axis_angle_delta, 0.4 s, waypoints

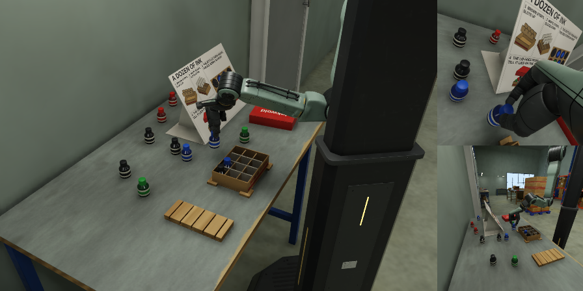R 250 379 119, 0 0 -100, 99 17 0, 7, tips 20 38 148, 21 75 149, 8 52 82, -14 48 73. Base. Camera -911 483 842, 82 -8 -56, -11 -99 -1

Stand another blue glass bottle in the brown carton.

position: -5.0 -4.0 1.5; rotation: 0.34 0.80 0.49 0.1; gripper: 0.0; thumb: 0.2 1.3 -0.4; index: 0.2 -1.2 -0.4; middle: 0.0 0.1 -0.4; ring: 0.0 0.2 -0.4
base: 0.0 0.0 0.0
